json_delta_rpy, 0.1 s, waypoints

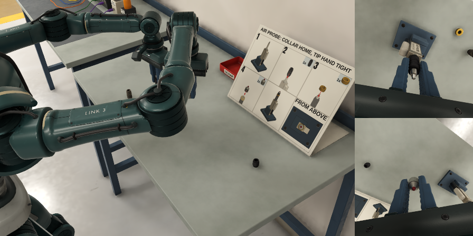R 519 -230 259, 0 0 -100, -57 82 0, 18. L 578 -1 174, 0 0 -100, 0 100 0, 18. Base. Camera -33 -880 850, 48 62 -62, 75 -66 -7

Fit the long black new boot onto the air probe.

{"right": {"position": {"x": 0.9, "y": 0.1, "z": -0.4}, "rotation": {"roll": 0.0, "pitch": -0.3, "yaw": 0.0}, "grip": 0.00}, "left": {"position": {"x": 0.1, "y": -0.1, "z": -2.1}, "rotation": {"roll": 0.0, "pitch": -0.1, "yaw": 0.0}, "grip": 0.33}}
